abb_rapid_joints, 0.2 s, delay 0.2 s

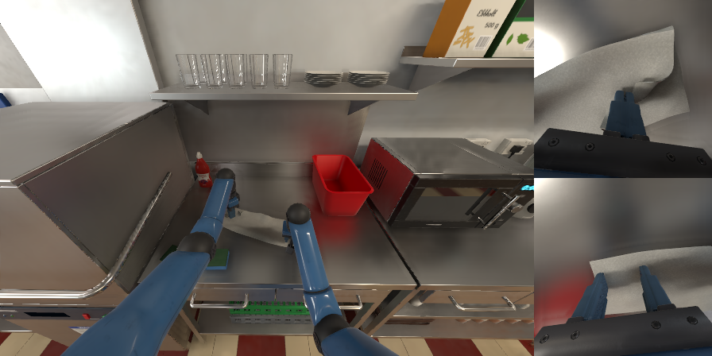R joints -15 25 102 -7 -112 20, 587 -108 18, 28 -5 -96, 15 99 0, 47. L joints -3 57 44 0 -101 -50, 721 177 21, 0 0 -100, 80 59 0, 2. Torso joints 621. Camera 117 0 665, 82 1 -57, 1 -100 0
T_ROB_R: MoveAbsJ [-14.9,24.7,102.1,-7.1,-111.8,19.7], vmax, fine, tool0;
T_ROB_R: g_MoveTo 47.3;
T_ROB_L: MoveAbsJ [-3.4,57.2,43.8,0.0,-101.2,-50.1], vmax, fine, tool0;
T_ROB_L: g_MoveTo 1.7;
Set_torso [621.2];

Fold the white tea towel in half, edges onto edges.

T_ROB_R: MoveAbsJ [-14.8,24.7,101.9,-7.0,-111.7,19.7], vmax, fine, tool0;
T_ROB_L: MoveAbsJ [-1.4,61.8,36.5,1.5,-97.0,-51.4], vmax, fine, tool0;
T_ROB_L: g_MoveTo 0.4;
